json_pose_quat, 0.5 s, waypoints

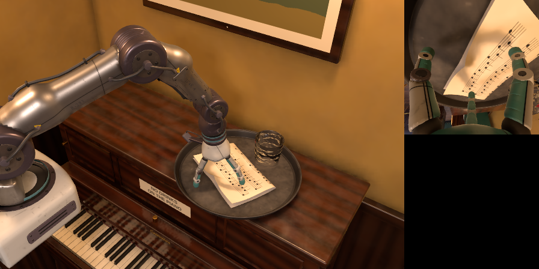R 474 -206 1157, 12 -6 -99, 89 -43 14, 119, tips 0 -69 123, 60 35 123, -59 34 123. Camera -166 -610 1892, 63 46 -63, 59 -81 1
{"arm": {"position": [0.474, -0.206, 1.157], "rotation": [0.058, 0.844, 0.532, 0.035], "gripper": 0.119, "thumb": [0.000, -0.069, 0.123], "index": [0.060, 0.035, 0.123], "middle": [-0.059, 0.034, 0.123]}}

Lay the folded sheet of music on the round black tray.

{"arm": {"position": [0.461, -0.199, 1.220], "index": [0.060, 0.034, 0.123]}}
